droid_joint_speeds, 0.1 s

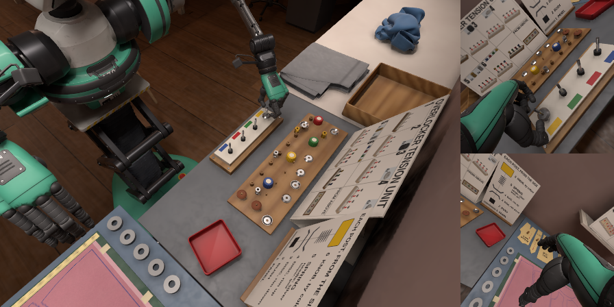R joints 89 75 -47 123 -101 93 -137, 452 -280 1122, 0 0 -100, 100 0 0, 96, tips 15 -12 123, 21 106 124, 4 106 125, -13 107 122, -28 104 102. L joints 14 92 -22 117 83 -37 9, 461 331 864, -2 -8 -100, -94 34 -1, 23, tips 16 -20 107, 16 -73 108, 6 -43 71, -10 -40 61, -21 -39 55. Torso joints 229. Base. Camera 793 -237 1525, -39 43 -81, 76 65 -3

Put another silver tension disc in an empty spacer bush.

[0.01, -0.01, 0.01, -0.01, 0.00, 0.01, -0.01, 0.00, 0.000, 0.000, 0.000, 0.000, 0.000, 0.000, 0.000, 0.000, 0.000, 0.000, 0.000, 0.000, 0.000, 0.000, 0.000, 0.92, -1.08, -0.03, -0.24, -0.89, -1.23, 0.37, 0.76, 0.000, 0.000, 0.000, 0.000, 0.000, 0.000, 0.000, 0.000, 0.000, 0.000, 0.000, 0.000, 0.000, 0.000, 0.000, -0.004, 0.000, 0.000, 0.00]
